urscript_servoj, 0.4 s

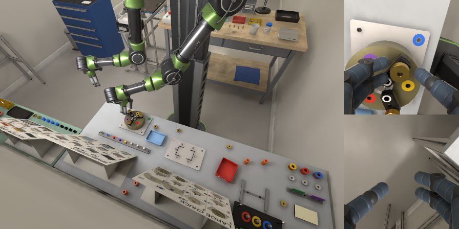R joints 52 1 92 -39 -85 -101, 276 -579 962, -1 0 -100, 64 77 0, 34, tips 0 -26 146, 12 25 147, -12 25 146. L joints -50 28 52 35 -99 61, 357 -210 943, 0 0 -100, -98 -20 0, 33, tips 0 25 145, 12 -25 147, -12 -24 147. Torso joints 838. Base. Camera 762 405 1808, -48 -32 -81, -50 86 -4
servoj([0.8990, 0.0125, 1.6138, -0.6858, -1.4853, -1.7679]) # right
rq_move(187) # right
set_thumb([0.000, -0.026, 0.146]) # right
set_index([0.012, 0.025, 0.147]) # right
set_middle([-0.012, 0.025, 0.146]) # right
servoj([-0.8776, 0.4863, 0.9033, 0.6126, -1.7279, 1.0676]) # left
rq_move(189) # left
set_thumb([0.000, 0.025, 0.145]) # left
set_index([0.012, -0.025, 0.147]) # left
set_middle([-0.012, -0.024, 0.147]) # left
set_torso([0.838])
set_base([0.000, 0.000, 0.0000])

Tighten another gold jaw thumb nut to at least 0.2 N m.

rq_move(186) # right
set_thumb([0.000, -0.027, 0.146]) # right
set_index([0.012, 0.025, 0.146]) # right
set_middle([-0.012, 0.024, 0.146]) # right
servoj([-0.8623, 0.3143, 1.1654, 0.7016, -1.3496, 1.6864]) # left
set_base([0.000, 0.000, 0.0001])
